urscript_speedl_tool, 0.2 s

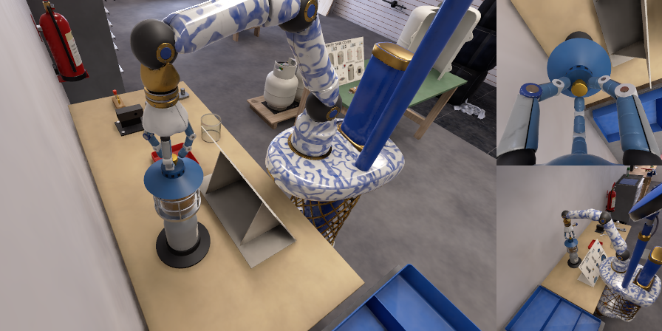R -131 439 443, 0 100 1, 92 0 -39, 33, tips 0 -24 147, 21 12 147, -21 12 147. Base. Camera 839, 7 71 70, 99 -10 0

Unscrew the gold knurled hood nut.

speedl(in_tool([0.003, 0.003, 0.001, -0.01, 0.00, 1.17]), a=5)
rq_move(196)
set_thumb([0.000, 0.000, 0.000])
set_index([0.000, 0.000, 0.000])
set_middle([0.000, 0.000, 0.000])
set_base([0.000, 0.000, 0.00])
